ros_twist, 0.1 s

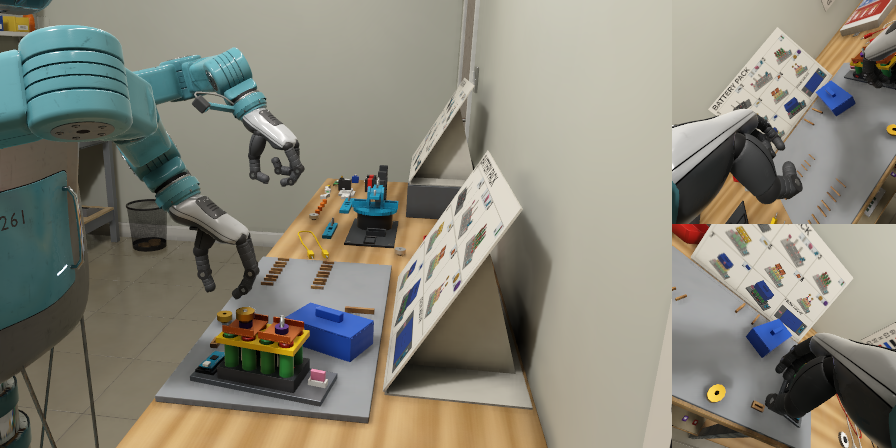R 419 34 99, 0 -1 -100, 99 -16 1, 33, tips 15 23 124, 23 70 125, 6 71 125. L 437 266 198, -1 0 -100, -97 25 1, 12, tips 18 -28 107, 18 -66 108, 6 -44 74. Camera 700 -760 442, -14 95 -28, 99 15 2

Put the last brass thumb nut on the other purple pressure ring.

right_twist: {linear: {x: -0.046, y: 0.070, z: -0.046}, angular: {x: -0.03, y: -0.01, z: 0.66}}
right_gripper: {position: 0.032}
right_thumb: {thumb_x: 0.000, thumb_y: 0.000, thumb_z: 0.000}
right_index: {index_x: 0.000, index_y: 0.000, index_z: 0.000}
right_middle: {middle_x: 0.000, middle_y: 0.000, middle_z: 0.000}
left_twist: {linear: {x: 0.000, y: 0.000, z: 0.000}, angular: {x: 0.00, y: 0.00, z: 0.00}}
left_gripper: {position: 0.012}
left_thumb: {thumb_x: 0.000, thumb_y: 0.000, thumb_z: 0.000}
left_index: {index_x: 0.000, index_y: 0.000, index_z: 0.000}
left_middle: {middle_x: 0.000, middle_y: 0.000, middle_z: 0.000}
